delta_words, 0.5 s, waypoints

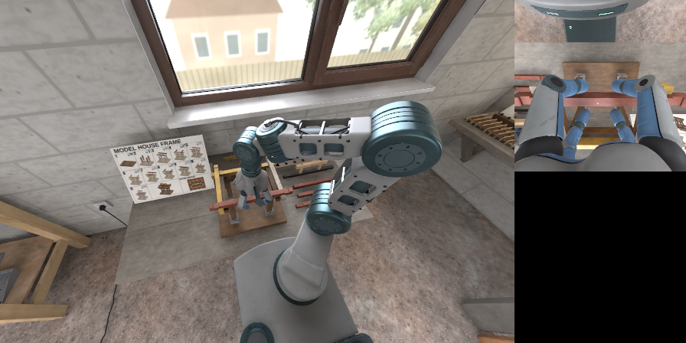R -17 558 320, 0 100 0, -85 0 52, 61, tips 0 -40 157, 40 0 157, 0 40 157, -40 0 157. Base. Head -14 52. Camera 821, 0 78 62, 100 0 0

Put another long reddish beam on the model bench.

R down 5 tipaway 0 close 6t500505500i495500500m500496500r504500500 B500500500 E500500
